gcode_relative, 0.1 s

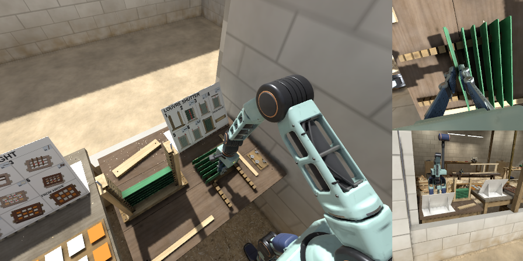R 479 -61 69, -1 8 -100, 100 5 -1, 12. Base. Camera 225 285 948, 50 -34 -79, -55 -83 1

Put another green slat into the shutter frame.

G91 G1 X-0.3 Y-0.4 Z0.3 A0.2 B-0.4 C0.0 S0.0
